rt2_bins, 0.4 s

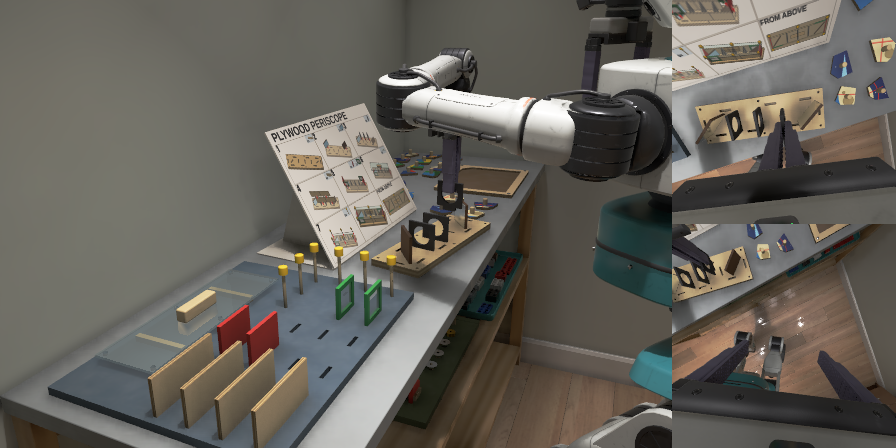R 336 -163 295, 0 0 -100, 0 -100 0, 128. L 511 99 121, 0 0 -100, 40 -92 0, 5. Base. Camera -465 907 483, 83 -45 -34, -48 -88 -2

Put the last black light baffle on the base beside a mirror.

0 128 128 128 128 128 128 0 128 128 92 128 128 128 254 128 128 128
